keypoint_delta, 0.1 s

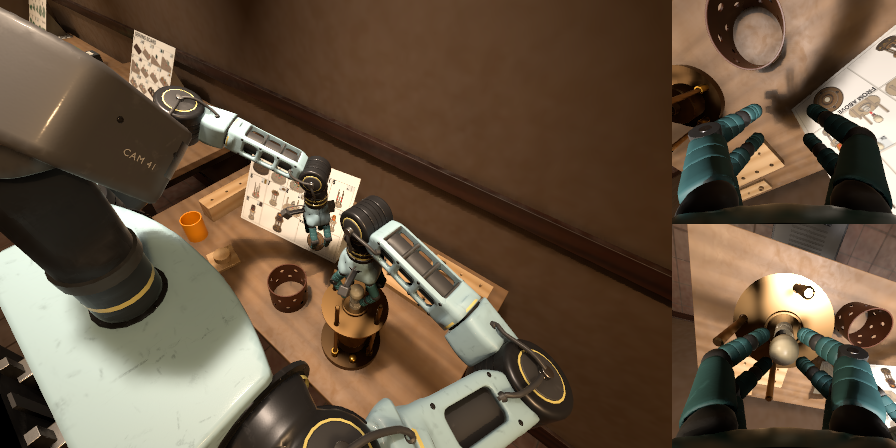R 59 591 362, 0 100 0, -91 0 42, 27, tips 19 -22 131, 19 22 131, -19 21 131, -19 -22 131. L -39 662 582, 0 100 2, -29 -2 96, 45, tips 19 31 131, 19 -30 131, -19 -31 131, -19 31 131. Base. Camera 857, 2 72 69, 100 -2 0

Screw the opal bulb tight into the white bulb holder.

R500500500510499522492499478t500499500i500501500m500501500r500499499 L500500500499500504501500496t500499500i500500500m500501500r500500500 B500500500
